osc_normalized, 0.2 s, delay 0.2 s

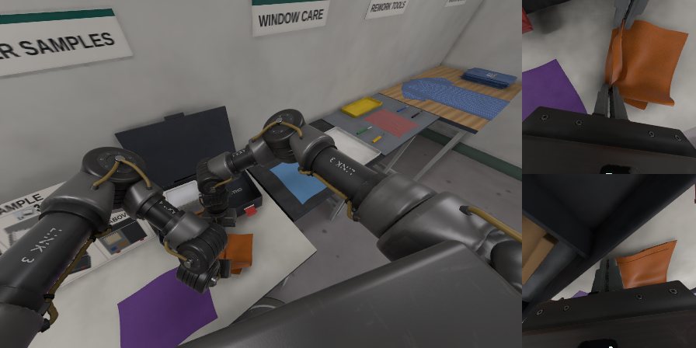R 430 33 21, -20 7 -98, -31 -95 0, 3. L 323 65 17, 26 -9 -96, -31 -95 1, 5. Base. Head -17 48. Camera 124 -23 670, 64 -20 -74, -29 -96 0

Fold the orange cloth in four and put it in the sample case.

[-0.017, -0.037, 0.099, 0.000, 0.000, 0.000, 0.98, -0.011, -0.033, 0.113, 0.000, 0.000, 0.000, 0.99, 0.000, 0.000, 0.000, 0.000, 0.000]
